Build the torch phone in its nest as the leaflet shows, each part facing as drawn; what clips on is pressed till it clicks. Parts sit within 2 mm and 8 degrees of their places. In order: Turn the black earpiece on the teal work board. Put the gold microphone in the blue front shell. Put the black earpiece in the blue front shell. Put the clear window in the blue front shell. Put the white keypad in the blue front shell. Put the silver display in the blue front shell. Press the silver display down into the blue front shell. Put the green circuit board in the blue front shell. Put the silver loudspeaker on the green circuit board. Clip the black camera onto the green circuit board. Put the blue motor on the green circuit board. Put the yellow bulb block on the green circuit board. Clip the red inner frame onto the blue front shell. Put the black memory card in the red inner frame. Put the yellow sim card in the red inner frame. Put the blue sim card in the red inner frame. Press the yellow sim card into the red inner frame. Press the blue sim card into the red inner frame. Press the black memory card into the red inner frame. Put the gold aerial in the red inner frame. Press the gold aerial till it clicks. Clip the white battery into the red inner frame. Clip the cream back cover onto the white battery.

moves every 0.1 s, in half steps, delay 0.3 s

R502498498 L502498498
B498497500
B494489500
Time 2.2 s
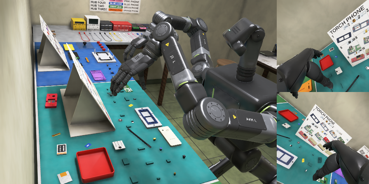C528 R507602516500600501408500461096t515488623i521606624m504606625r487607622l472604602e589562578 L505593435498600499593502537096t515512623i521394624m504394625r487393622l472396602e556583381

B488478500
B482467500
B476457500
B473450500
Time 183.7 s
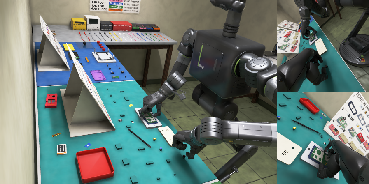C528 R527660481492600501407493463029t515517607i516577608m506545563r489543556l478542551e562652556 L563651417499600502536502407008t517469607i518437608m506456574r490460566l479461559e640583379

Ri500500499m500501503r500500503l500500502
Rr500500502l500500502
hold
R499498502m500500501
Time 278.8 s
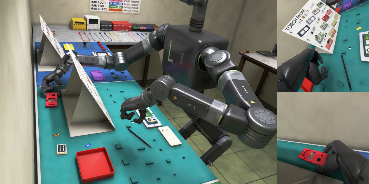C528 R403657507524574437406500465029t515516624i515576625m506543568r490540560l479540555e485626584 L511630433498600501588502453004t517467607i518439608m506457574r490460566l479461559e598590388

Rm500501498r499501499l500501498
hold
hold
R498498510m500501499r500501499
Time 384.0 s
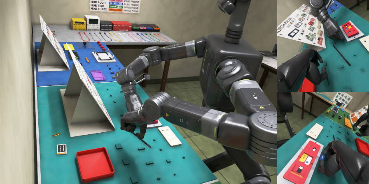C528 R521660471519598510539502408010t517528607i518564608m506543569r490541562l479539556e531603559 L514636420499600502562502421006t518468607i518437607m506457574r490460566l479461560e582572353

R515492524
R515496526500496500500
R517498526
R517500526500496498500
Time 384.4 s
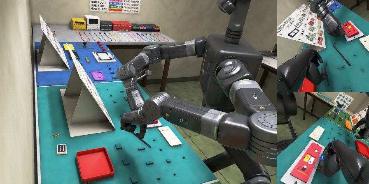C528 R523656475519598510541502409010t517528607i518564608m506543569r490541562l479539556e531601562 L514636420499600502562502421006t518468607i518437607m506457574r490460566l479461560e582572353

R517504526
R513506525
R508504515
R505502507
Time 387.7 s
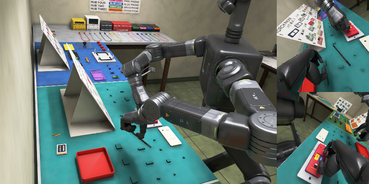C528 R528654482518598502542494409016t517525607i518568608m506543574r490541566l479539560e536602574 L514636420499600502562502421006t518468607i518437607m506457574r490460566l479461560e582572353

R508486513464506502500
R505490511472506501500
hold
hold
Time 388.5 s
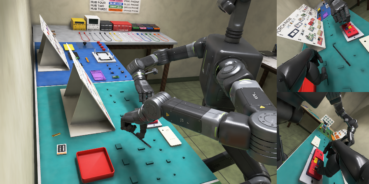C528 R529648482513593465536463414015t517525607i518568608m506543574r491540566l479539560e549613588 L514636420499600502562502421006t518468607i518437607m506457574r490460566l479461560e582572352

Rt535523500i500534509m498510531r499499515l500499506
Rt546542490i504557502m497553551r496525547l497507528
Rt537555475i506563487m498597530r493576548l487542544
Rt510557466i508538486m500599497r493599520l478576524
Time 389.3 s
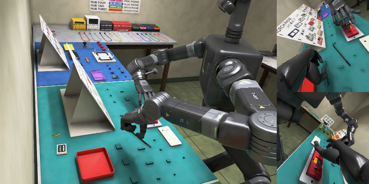C528 R529648482513593465535463414037t570581588i522637604m503630620r484605621l465575605e549613588 L514636420499600502562502421006t518468607i518437607m506457574r490460566l479461560e582572353

Rt489470515i490430527m500413501r504430513l508465513
Rt477458510i494421515m502407465r507404480l516431494
Rt468457497i499445503m503440454r506424454l517432467
Rt475468493r504467452l507458460
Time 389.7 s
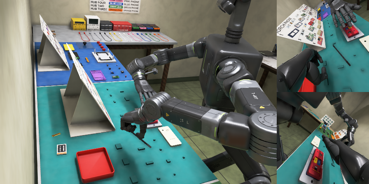C528 R529648483513593465536463414018t558600577i523630610m504636616r483637605l458614593e549613588 L514636420499600502562502421006t518468607i518437607m506457574r490460566l479461560e582572353

Rt486483495r501495476l504489471
Rt495494498i500497499m500499494r500500492l504500490
Rt497497499i501495499m500500495r500500497l501500495
R504508504
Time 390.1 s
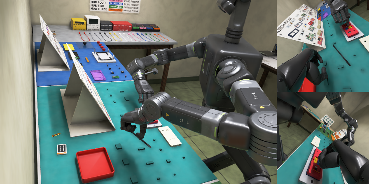C528 R529648483513593465536463414000t532557585i516555627m506545583r489541581l472541579e549613588 L514636420499600502562502421006t518468607i518437607m506457574r490460566l479461560e582572353

R507516507t498498499e507502505
R507524507498498500500e507506505
R505522505
hold
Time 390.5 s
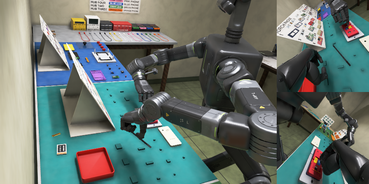C528 R529648483513593465536463414000t522545581i517549625m506544575r490540567l477538560e549613588 L514636420499600502562502421006t518468607i518437607m506457574r490460566l479461560e582572353

R500504502
R500500502
hold
hold
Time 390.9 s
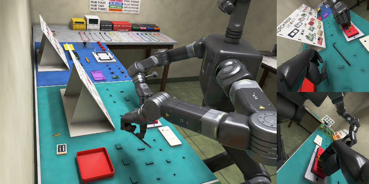C528 R530653483514592464536462415000t521544580i517548625m506544575r490540566l477538560e550614589 L514636420499600502562502421006t518468607i518437607m506457574r490460566l479461560e582572353

hold
R500502502
R500504502
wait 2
R500502500
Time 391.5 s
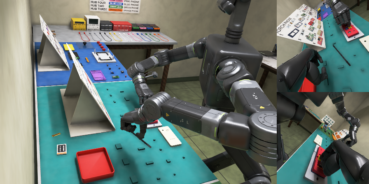C528 R530653483513593464536462415000t521544580i517548625m506544575r490540566l477538560e551614589 L514636420499600502562502421006t518468607i518437607m506457574r490460566l479461560e582572353

hold
R502502502i500499500
hold
hold
R500502502
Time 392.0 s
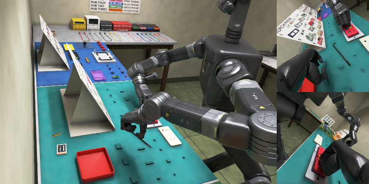C528 R530654483514592464536462415000t521544580i517548625m506544575r490540566l477538560e551615589 L514636420499600502562502421006t518468607i518437607m506457574r490460566l479461560e582572352

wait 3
R500500502
R498500502
hold
R498500500
Ri500501500
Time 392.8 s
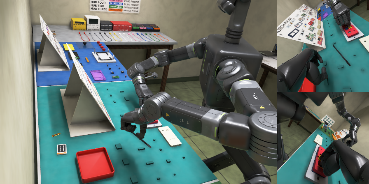C528 R530654483514592464536462415000t521544580i517548624m506544575r490540566l477538560e551615589 L514636420499600502562502421006t518468607i518437607m506457574r490460566l479461560e582572352

R498500500
Ri499502501
hold
hold
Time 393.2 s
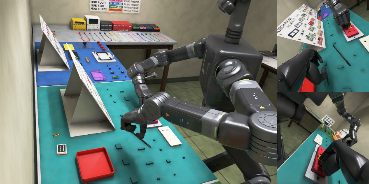C528 R529654483514592464536462415000t521544580i518546624m506544575r490540566l477538560e551615589 L514636420499600502562502421006t518468607i518437607m506457574r490460566l479461560e582572353

R500500502
hold
hold
R500496504491500495500i500499500
R500494504481502492500
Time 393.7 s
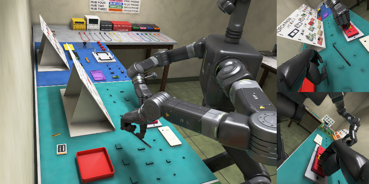C528 R529654483514592464536462415000t521544580i517548625m506544575r490540566l477538560e550615589 L514636420499600502562502421006t518468607i518437607m506457574r490460566l479461560e582572353

R500496504477502489500i500499500
R502500502477500489500
R504502502477500489500
R504502500477500491500
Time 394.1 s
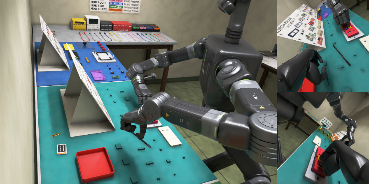C528 R529653483516590459535456417000t521544580i517548625m506544575r490540566l477538560e552617589 L514636420499600502562502421006t518468607i518437607m506457574r490460566l479461560e582572353

R504500502485500494500
R502500502
hold
hold
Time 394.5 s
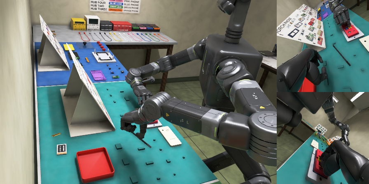C528 R530652482522581445531441425000t521544580i517548624m506544575r490540566l477538560e557623588 L514636420499600502562502421006t518468607i518437607m506457574r490460566l479461560e582572353

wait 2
R500502502
R500504502
hold
R500502500
hold
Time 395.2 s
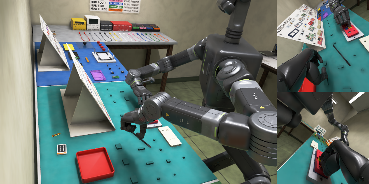C528 R530652482523579443530439427000t521544580i517548624m506544575r490540566l477538560e558624588 L514636420499600502562502421006t518468607i518437607m506457574r490460566l479461560e582572353

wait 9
R498500500
hold
R498500500
hold
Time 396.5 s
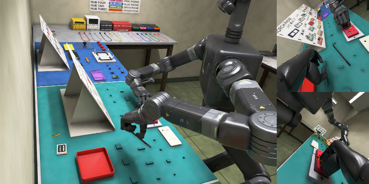C528 R530653482523579443530439427000t521544580i517548624m506544575r490540566l477538560e558624587 L514636420499600502562502421006t518468607i518437607m506457574r490460566l479461560e582572353

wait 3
R500502502
hold
R500504502
hold
R500504500
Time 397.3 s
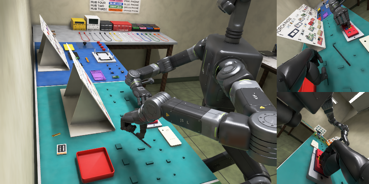C528 R530653482523579443530439427000t521544580i517548625m506544575r490540566l477538560e558624587 L514636420499600502562502421006t518468607i518437607m506457574r490460566l479461560e582572353

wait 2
R500504502i500499499
R500506502
Ri501497499
Ri500498499
Ri501497499
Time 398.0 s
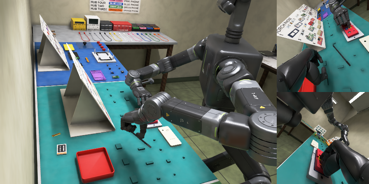C528 R530653482523579443530439427000t521544580i517549625m506544575r490540566l477538560e558624587 L514636420499600502562502421006t518468607i518437607m506457574r490460566l479461560e582572353

Ri501495498
Ri501496499
Ri500495498
R500498502500500500500i501494498
R500494502i501492497
R498488500i501492497
R488486497i501492497
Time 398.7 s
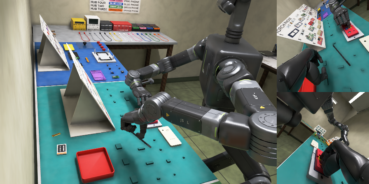C528 R530653482523579443530438427000t521544580i517549625m506544575r490540566l477538560e558625587 L514636420499600502562502421006t518468607i518437607m506457574r490460566l479461560e582572353

R479484492i500497499
R481488494i500502501
Ri499506502
hold
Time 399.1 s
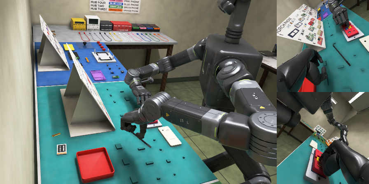C528 R529652481523579443530439427000t521544580i518541622m506544575r490540566l477538560e557624587 L514636420499600502562502421006t518468607i518437607m506457574r490460566l479461560e582572353

Ri500502501
Ri500502501
hold
Ri499502501
R500502500
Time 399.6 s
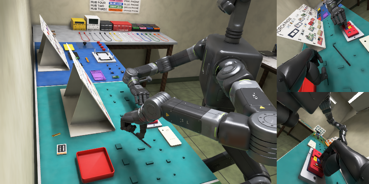C528 R527650480523579443530438427000t521544580i518546624m506544575r490540566l477538560e555623585 L514636420499600502562502421006t518468607i518437607m506457574r490460566l479461560e582572352

R500506500
R502510500
R500510502
R500506502
R500504502
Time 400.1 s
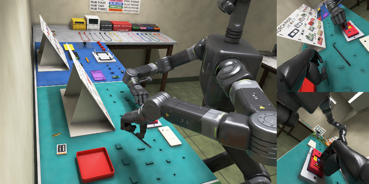C528 R526651480523579443530438427000t521544580i517548624m506544575r490540566l477538560e555624585 L514636420499600502562502421006t518468607i518437607m506457574r490460566l479461560e582572352

hold
R500502502i500499500
hold
R500502502i500499500
